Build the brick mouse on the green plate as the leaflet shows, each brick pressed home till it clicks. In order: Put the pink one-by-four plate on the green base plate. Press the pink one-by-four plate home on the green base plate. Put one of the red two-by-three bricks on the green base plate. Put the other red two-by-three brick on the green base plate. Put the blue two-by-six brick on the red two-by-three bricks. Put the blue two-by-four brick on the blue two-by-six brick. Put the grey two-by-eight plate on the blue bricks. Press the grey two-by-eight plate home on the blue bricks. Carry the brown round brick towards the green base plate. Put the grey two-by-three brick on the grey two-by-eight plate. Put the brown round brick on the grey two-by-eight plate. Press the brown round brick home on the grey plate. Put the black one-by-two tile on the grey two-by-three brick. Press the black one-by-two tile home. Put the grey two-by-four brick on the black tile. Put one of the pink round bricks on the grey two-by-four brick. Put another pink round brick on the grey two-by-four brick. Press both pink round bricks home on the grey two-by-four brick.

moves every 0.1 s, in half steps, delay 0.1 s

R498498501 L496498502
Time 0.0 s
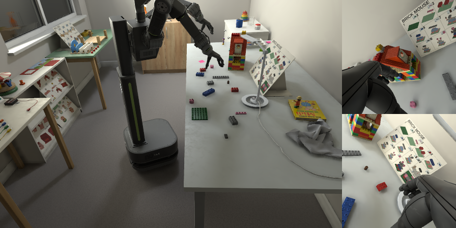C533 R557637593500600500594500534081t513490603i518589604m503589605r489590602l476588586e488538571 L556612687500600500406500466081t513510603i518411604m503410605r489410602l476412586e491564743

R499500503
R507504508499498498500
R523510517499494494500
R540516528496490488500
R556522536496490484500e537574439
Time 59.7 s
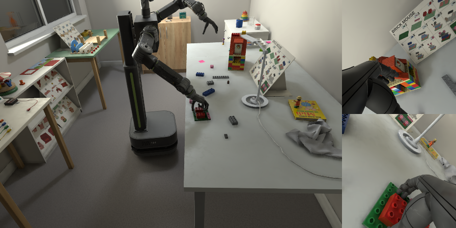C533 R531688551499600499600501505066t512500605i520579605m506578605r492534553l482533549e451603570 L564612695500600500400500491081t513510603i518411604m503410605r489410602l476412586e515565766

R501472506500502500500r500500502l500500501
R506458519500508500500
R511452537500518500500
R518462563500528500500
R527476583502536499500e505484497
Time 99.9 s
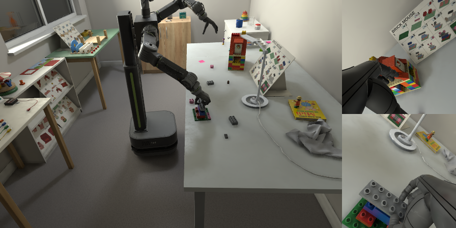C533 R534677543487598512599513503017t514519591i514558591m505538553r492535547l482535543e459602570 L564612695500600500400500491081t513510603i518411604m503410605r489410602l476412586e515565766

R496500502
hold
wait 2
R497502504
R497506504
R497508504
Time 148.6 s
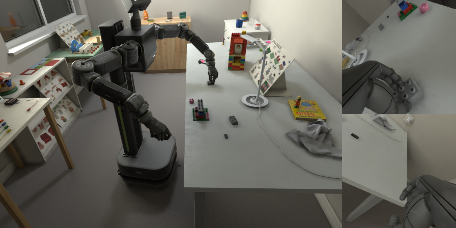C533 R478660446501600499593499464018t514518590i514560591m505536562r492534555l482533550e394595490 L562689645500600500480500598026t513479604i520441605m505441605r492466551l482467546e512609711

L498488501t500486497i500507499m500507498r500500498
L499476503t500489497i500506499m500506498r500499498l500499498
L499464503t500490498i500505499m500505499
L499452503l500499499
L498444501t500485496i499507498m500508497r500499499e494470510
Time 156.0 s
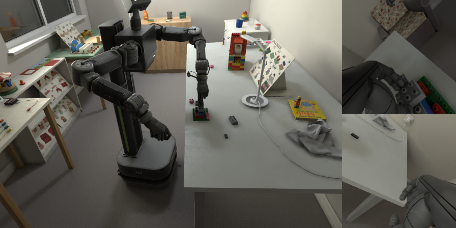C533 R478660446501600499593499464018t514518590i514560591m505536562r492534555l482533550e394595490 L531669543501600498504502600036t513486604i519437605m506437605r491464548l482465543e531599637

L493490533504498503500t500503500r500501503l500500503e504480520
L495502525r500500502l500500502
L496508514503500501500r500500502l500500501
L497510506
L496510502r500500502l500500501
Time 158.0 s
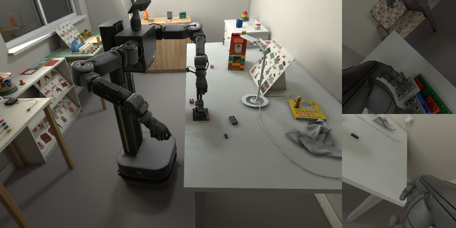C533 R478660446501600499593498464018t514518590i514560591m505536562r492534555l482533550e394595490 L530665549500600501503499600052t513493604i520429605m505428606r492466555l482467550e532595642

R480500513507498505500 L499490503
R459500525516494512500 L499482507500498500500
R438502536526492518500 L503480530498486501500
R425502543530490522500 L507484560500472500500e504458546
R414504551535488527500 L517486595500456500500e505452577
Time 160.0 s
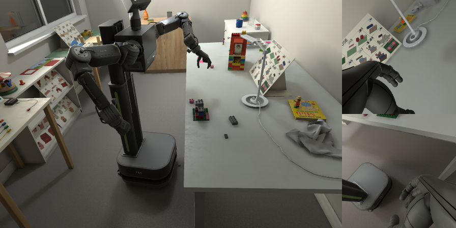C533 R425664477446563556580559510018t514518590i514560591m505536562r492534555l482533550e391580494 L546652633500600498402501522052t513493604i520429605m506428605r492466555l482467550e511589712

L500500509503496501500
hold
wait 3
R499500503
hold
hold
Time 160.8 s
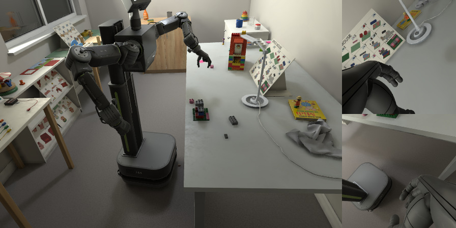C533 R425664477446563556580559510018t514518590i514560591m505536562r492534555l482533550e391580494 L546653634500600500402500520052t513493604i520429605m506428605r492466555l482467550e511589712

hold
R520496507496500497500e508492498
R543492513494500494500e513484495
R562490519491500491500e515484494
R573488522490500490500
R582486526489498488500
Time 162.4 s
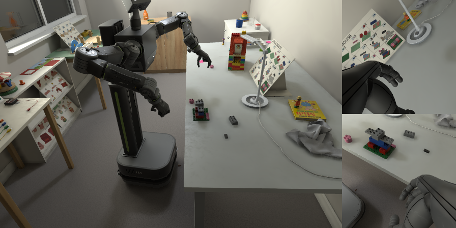C533 R476657498464586535592539500018t514518590i514560591m505536562r492534555l482533550e402580487 L546652634500600500402500520052t513493604i520429605m506428605r492466555l482467550e511589712

R595496587483500477500
R590496590483500477500
R584498593482500480500
R575498593482498480500
R568498593482498480500
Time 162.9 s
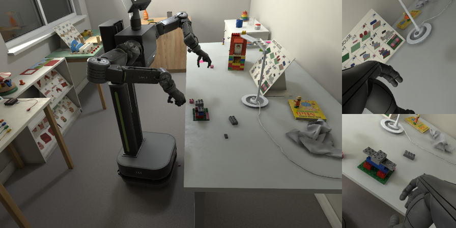C533 R499656519478595521597523497018t514518590i514560591m505536562r492534555l482533550e421594479 L546652634500600500402500520052t513493604i520429605m506428605r492466555l482467550e511589712

R561496592483498482500
R554496591485500481500e603578501
R545496587486500483500e603568510
R537496582487500484500e600560517
R531498574488498486500e596552523
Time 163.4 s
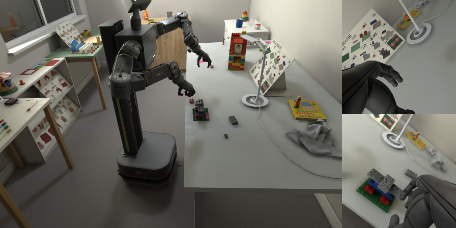C533 R511656536490599510599511496018t514518590i514560591m505536562r492534555l482533550e439608479 L546652634500600500402500520052t513493604i520429605m506428605r492466555l482467550e511589712

R528500569488498486500e591538526
R523500563489498488500e587518526
R518498554490500490500e580488523
R510500535e555480513
Re528482505
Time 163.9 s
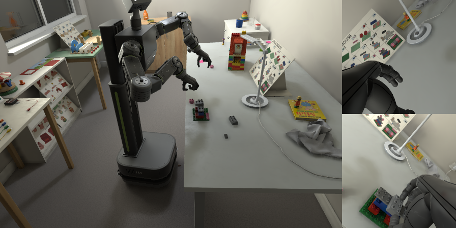C533 R518656551499600501600501496018t514518590i514560591m505536562r492534555l482533550e459615484 L546652634500600500402500520052t513493604i520429605m506428605r492466555l482467550e511589712

hold
hold
hold
hold
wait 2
R499498498
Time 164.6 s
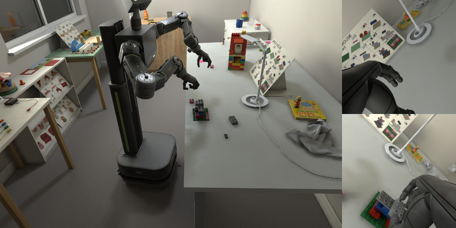C533 R519656553500600500600500496018t514518590i514560591m505536562r492534555l482533550e462613485 L546652634500600500402500520052t513493604i520429605m506428605r492466555l482467550e511589712

hold
hold
hold
B499500500
B490500500
B475500500
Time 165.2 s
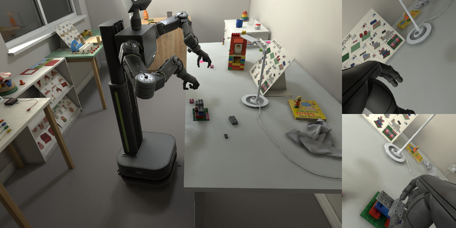C533 R518657553500600500600500496018t514518590i514560591m505536562r492534555l482533550e462613485 L546653634500600500402500520052t513493604i520429605m506428605r492466555l482467550e511589712

B463500500
B461500500
B469500500
B485500500
B496500505
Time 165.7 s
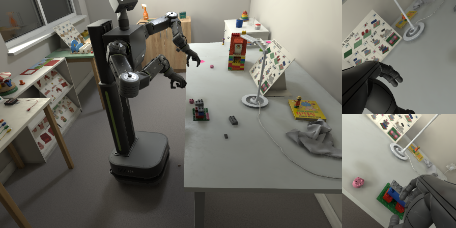C533 R499655557501600500600499496018t514518590i514560591m505536562r492534555l482533550e445613488 L527652638501600499402501520052t513493604i520429605m506428605r492466555l482467550e495589716

B497500516
B493500529
B489499540
B485499550
B483499559
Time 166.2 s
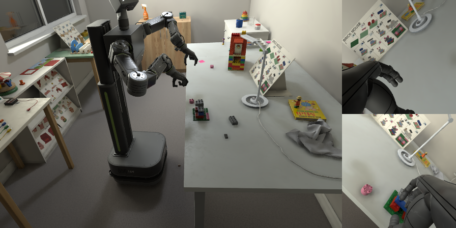C533 R503656566500600500600500506018t514518590i514560591m505536562r492534555l482533550e452613492 L522652650500600500401500511052t513493604i520429605m506428605r492466555l482467550e482589723

B481499566
B480499571
B479499574
B478498576
B478498575
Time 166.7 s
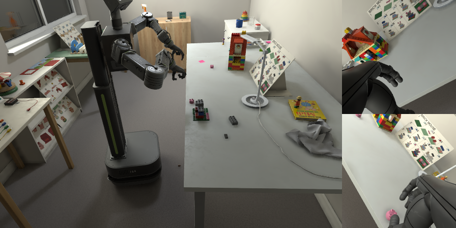C533 R501656593500600500595500532018t514518590i514560591m505536562r492534555l482533550e471613507 L498653679500600499401500484052t513493604i520429605m506428605r492466555l482467550e442589738

B480499572
B481499567
B483499560
B485499552
B488499542
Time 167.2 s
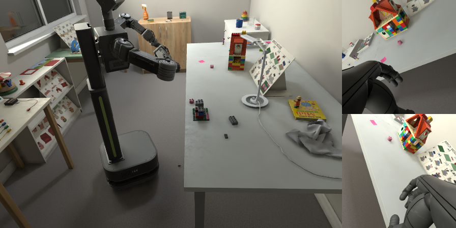C533 R493656617500600500584500555018t514518590i514560591m505536562r492534555l482533550e486613527 L468652699500600499409500460052t513493604i520429605m506428605r492466555l482467550e397589742

B491500531
B495500519
hold
hold
hold
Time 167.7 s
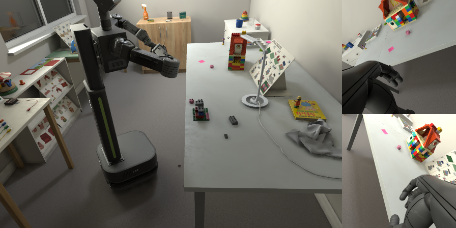C533 R489656624500600500579500562018t514518590i514560591m505536562r492534555l482533550e490613536 L457653704500600500412500452052t513493604i520429605m506428605r492466555l482467550e380589741

hold
hold
hold
hold
R498502501
R497520504500494500500e502500504
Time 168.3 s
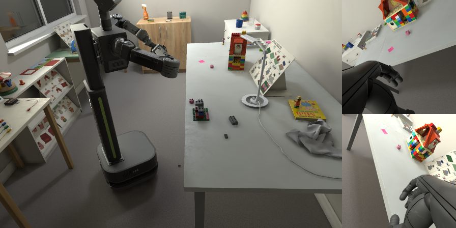C533 R489656624500600500579500562018t514518590i514560591m505536562r492534555l482533550e490613536 L458652704500600500412500452052t513493604i520429605m506428605r492466555l482467550e381589741

R495540512500486500500e503502505
R496564518500480500500e500512509
R494580523500476500500e499526512
R493594524500472500500e496540514
R491600525500470500500e492548515
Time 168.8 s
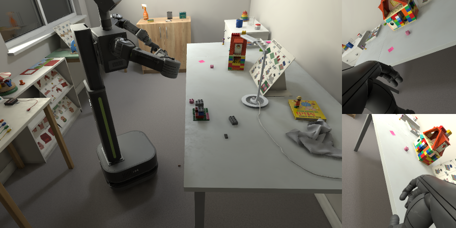C533 R489668628500600500571500571018t514518590i514560591m505536562r492534555l482533550e490616538 L458652704500600500412500452052t513493604i520429605m506428605r492466555l482467550e381589741

R491598525502470499500e493548517
R491594525503470501500
R492582523503474501500
R493566517502480499500
R495542512502488499500
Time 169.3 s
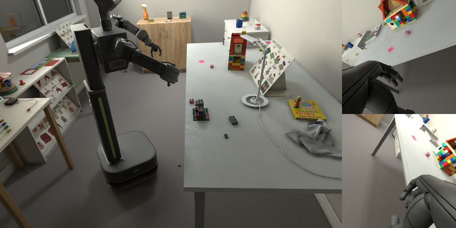C533 R488687633500600500555500584018t514518590i514560591m505536562r492534555l482533550e490624542 L458653704500600500412500452052t513493604i520429605m506428605r492466555l482467550e380589741

R496520505500494500500
hold
hold
hold
Re494506497
Re484524491
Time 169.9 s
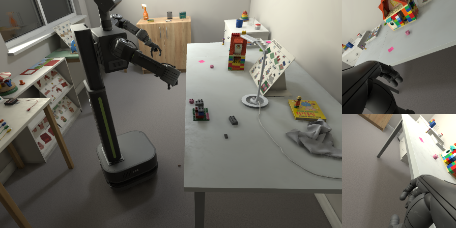C533 R487693635500600500550500587018t514518590i514560591m505536562r492534555l482533550e489627543 L458652704500600500412500452052t513493604i520429605m506428605r492466555l482467550e380589741

Re472540486
Re464550483
Re460552485
Re461550487
hold
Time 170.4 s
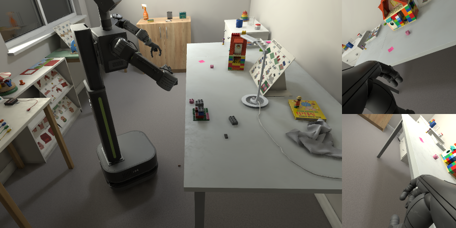C533 R487693635500600500550500587018t514518590i514560591m505536562r492534555l482533550e483634541 L458652704500600500412500452052t513493604i520429605m506428605r492466555l482467550e381589741

hold
hold
hold
hold
R500502500e496510500 L499502498
R500510500e496516500 L499510498e502512499
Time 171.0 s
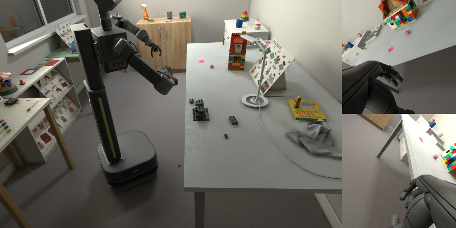C533 R487693635500600500550500587018t514518590i514560591m505536562r492534555l482533550e480638540 L458652704500600500412500452052t513493604i520429605m506428605r492466555l482467550e381589741

R499518498e497522499 L497518499e500520500
R499526498e500528500 L497526499e500528500
R499532498e502534499 L497532499e500534500
R497540499e500542500 L499540498e502542499
R497548499e500548500 L499548498e503548501
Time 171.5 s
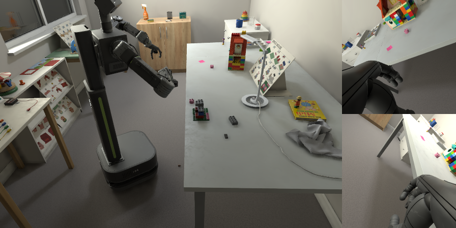C533 R487697635500600500550500587018t514518590i514560591m505536562r492534555l482533550e480644539 L458657704500600500412500452052t513493604i520429605m506428605r492466555l482467550e381594741

R497556499e498552501 L499556498e503552501
R500560500e498554501 L497558499e503554501
R500556500e498552501 L499556498e503552501
R499550498e500550500 L499550498e502550499
R499550498e500550500 L499550498e502550499
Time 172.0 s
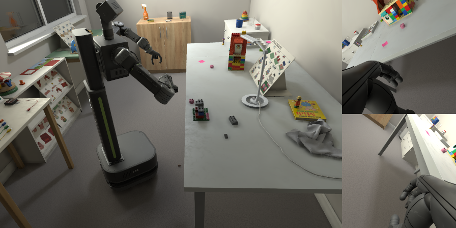C533 R487710635500600500550500587018t514518590i514560591m505536562r492534555l482533550e479655540 L458669704500600500412500452052t513493604i520429605m506428605r492466555l482467550e381605741

R499546498e502550499 L499546498e500550500
R499550498e500552500 L500550500e500552500
R498550501e500552500 L500550500e500552500
R498550501e501550502 L497550499e500550500
R500546500e501548502 L497546499e500548500
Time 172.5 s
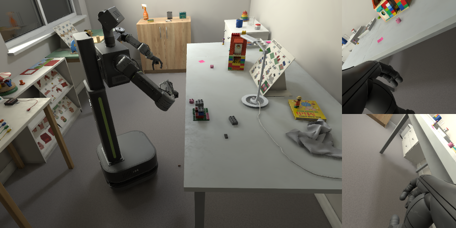C533 R487721635500600500550500587018t514518590i514560591m505536562r492534555l482533550e479666539 L458681704500600500412500452052t513493604i520429605m506428605r492466555l482467550e381616741

R499544498e502546499 L497544499e500548500
R499548498e500548500 L499548498e502550499
R499550498e500550500 L499548498e502550499
R499550498e500550500 L499548498e502550499
R497548499e500550500 L500546500e500548500
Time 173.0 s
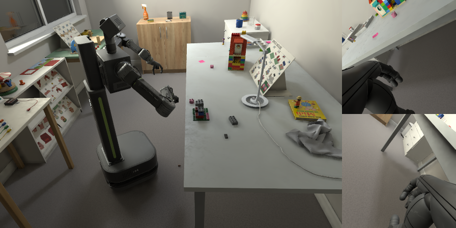C533 R487732635500600500550500587018t514518590i514560591m505536562r492534555l482533550e479677540 L458691704500600500412500452052t513493604i520429605m506428605r492466555l482467550e381627741

R498546501e500548500 L500546500e500548500
R498546501e500548500 L497548499e500548500
R500546500e500548500 L497548499e502548499
R499548498e500548500 L497548499e502548499
R499548498e500548500 L499546498e502548499
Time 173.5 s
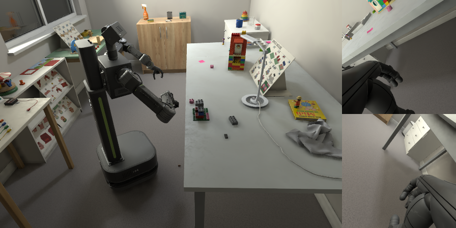C533 R487744635500600500550500587018t514518590i514560591m505536562r492534555l482533550e479690540 L457703704500600500412500452052t513493604i520429605m506428605r492466555l482467550e381640741

R499548498e500548500 L499546498e502548499
R500546500e500548500 L499546498e502548499
R500546500e500548500 L500546500e502548499
R500546500e500548500 L500546500e502548499
R497546499e502548499 L500546500e500548500
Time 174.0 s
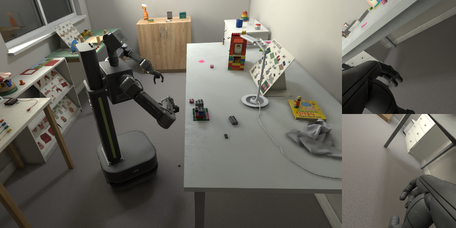C533 R487753635500600500550500587018t514518590i514560591m505536562r492534555l482533550e479698540 L458713704500600500412500452052t513493604i520429605m506428605r492466555l482467550e381649741

R497548499e502550499 L499548498e500550500
R499550498e500552500 L497550499e500552500
R500548500e500550500 L497548499e500550500
R500548500e500548500 L499548498e500548500
R500544500e501546502 L499546498e502546499
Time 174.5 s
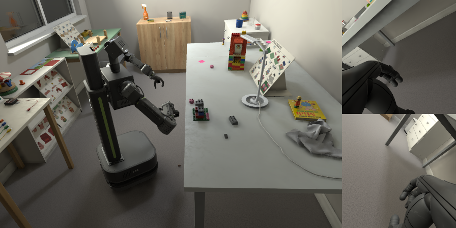C533 R487764634500600500550500587018t514518590i514560591m505536562r492534555l482533550e479710539 L457724704500600500412500452052t513493604i520429605m506428605r492466555l482467550e381660741

R499546498e500546500 L500546500e502546499
R499546498e500546500 L500544500e500546500
R497546499e500546500 L500544500e500546500
R500546500e500546500 L499546498e500548500
R500544500e500546500 L497546499e500546500
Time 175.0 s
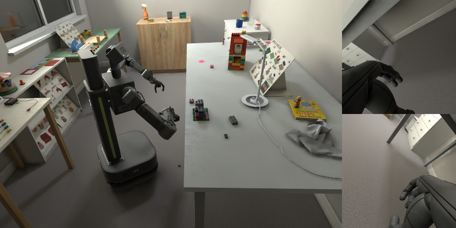C533 R487775634500600500550500587018t514518590i514560591m505536562r492534555l482533550e479720539 L458734704500600500412500452052t513493604i520429605m506428605r492466555l482467550e381670741

R500544500e500546500 L497544499e500546500
R498544501e500546500 L499544498e500546500
R498542501e502546499 L500542500e502544499
R499542498e502546499 L500542500e500546500
R499540498e504546498 L500540500e500544500
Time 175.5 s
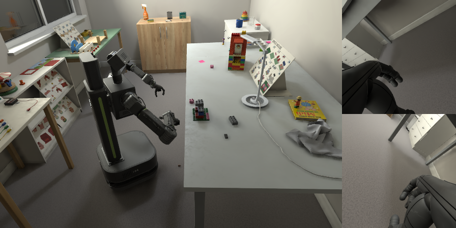C533 R487785635500600500550500587018t514518590i514560591m505536562r492534555l482533550e479730540 L458744704500600500412500452052t513493604i520429605m506428605r492466555l482467550e381680741

R499536498e504542498 L499534498e497542499
R500528500e502534499 L499528498e500534500
R500520500e500524500 L497520499e500524500
hold
hold
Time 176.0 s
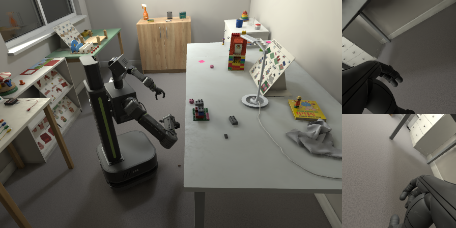C533 R487792634500600500550500587018t514518590i514560591m505536562r492534555l482533550e480738539 L458752704500600500412500452052t513493604i520429605m506428605r492466555l482467550e381688741

L500502500
hold
hold
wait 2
R500506500e500506500 L499504498e500506500
R500514500e500516500 L499514498e500516500
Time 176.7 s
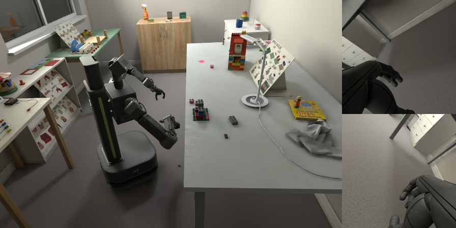C533 R487793635500600500550500587018t514518590i514560591m505536562r492534555l482533550e480739539 L458752704500600500412500452052t513493604i520429605m506428605r492466555l482467550e381689741

R499526498e500528500 L499526498e500526500
R499536498e502538499 L499536498e500538500
R499548498e500548500 L500546500e500548500
R498558501e498554501 L500556500e502556499
R498560501e496556502 L498560501e503556501
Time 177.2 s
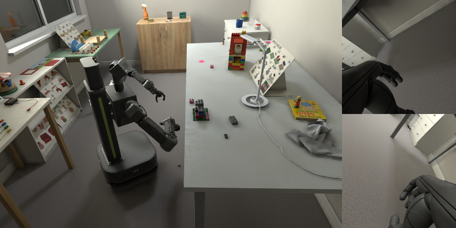C533 R487800634500600500550500587018t514518590i514560591m505536562r492534555l482533550e480748539 L458760704500600500412500452052t513493604i520429605m506428605r492466555l482467550e381698741

R500556500e498552501 L497556499e503552501
R500552500e500550500 L499552498e502550499
R500550500e500550500 L499550498e502550499
R500548500e500548500 L500548500e500550500
R499544498e500546500 L500544500e500548500
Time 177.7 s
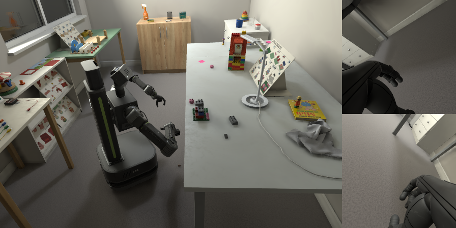C533 R487812635500600500550500587018t514518590i514560591m505536562r492534555l482533550e479757540 L457771704500600500412500452052t513493604i520429605m506428605r492466555l482467550e381707741

R499546498e500548500 L500546500e500548500
R500548500e500550500 L500548500e500548500
R500550500e500550500 L500550500e500550500
R500548500e500548500 L499548498e500548500
R500546500e500548500 L499546498e500548500
